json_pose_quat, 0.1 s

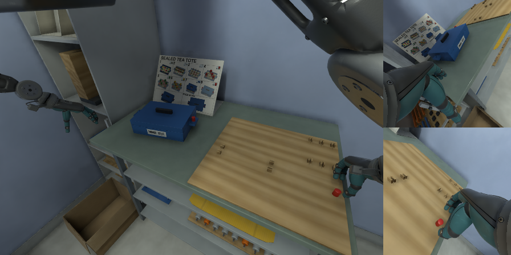R 184 -691 60, 0 0 -100, 100 -9 0, 51, tips 15 13 125, 24 79 126, 6 80 126, -10 41 65. L 247 312 98, 0 0 -100, -74 67 0, 96, tips 15 12 123, 21 -106 124, 4 -106 125, -13 -107 122. Base. Camera -242 -350 532, 77 23 -59, 26 -97 -5
{"right": {"position": [0.184, -0.691, 0.060], "rotation": [0.001, -0.738, -0.675, -0.001], "gripper": 0.051, "thumb": [0.015, 0.013, 0.125], "index": [0.024, 0.079, 0.126], "middle": [0.006, 0.080, 0.126], "ring": [-0.010, 0.041, 0.065]}, "left": {"position": [0.247, 0.312, 0.098], "rotation": [0.001, -0.405, 0.914, -0.001], "gripper": 0.096, "thumb": [0.015, 0.012, 0.123], "index": [0.021, -0.106, 0.124], "middle": [0.004, -0.106, 0.125], "ring": [-0.013, -0.107, 0.122]}, "base": [0.000, 0.000, 0.000]}

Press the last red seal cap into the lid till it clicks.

{"right": {"position": [0.184, -0.691, 0.054], "rotation": [0.001, -0.739, -0.674, 0.002], "gripper": 0.052, "thumb": [0.015, 0.014, 0.125], "ring": [-0.010, 0.041, 0.066]}}
